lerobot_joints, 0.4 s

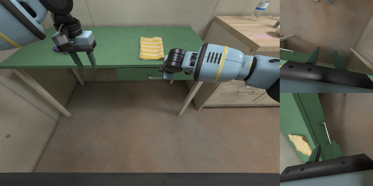R joints 120 28 -101 88 52 -64 -14, 685 -141 847, 62 -2 -79, -79 5 -62, 38. L joints 128 37 -81 89 96 -103 54, 556 209 988, 0 -1 -100, -1 100 -1, 44. Torso joints 351. Base. Head 0 51. Camera 209 0 1246, 63 0 -78, 0 -100 0
{"right_j1.pos": 120.2, "right_j2.pos": 28.0, "right_j3.pos": -101.0, "right_j4.pos": 88.2, "right_j5.pos": 52.3, "right_j6.pos": -64.1, "right_j7.pos": -13.9, "right_grip.pos": 35, "left_j1.pos": 128.0, "left_j2.pos": 37.5, "left_j3.pos": -80.7, "left_j4.pos": 89.3, "left_j5.pos": 96.0, "left_j6.pos": -103.0, "left_j7.pos": 53.8, "left_grip.pos": 40, "t1.pos": 351.0, "forward.pos": 0.0, "left.pos": 0.0, "turn_left.pos": 0.0, "pan.pos": 0.1, "tilt.pos": 51.0}

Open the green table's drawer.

{"right_j1.pos": 114.0, "right_j2.pos": 23.1, "right_j3.pos": -102.8, "right_j4.pos": 75.5, "right_j5.pos": 48.3, "right_j6.pos": -54.1, "right_j7.pos": -19.6, "right_grip.pos": 35, "left_j1.pos": 127.9, "left_j2.pos": 37.5, "left_j3.pos": -80.7, "left_j4.pos": 89.4, "left_j5.pos": 96.0, "left_j6.pos": -103.0, "left_j7.pos": 53.8, "left_grip.pos": 40, "t1.pos": 351.3, "forward.pos": 0.2, "left.pos": 0.0, "turn_left.pos": 0.0, "pan.pos": 0.1, "tilt.pos": 51.0}
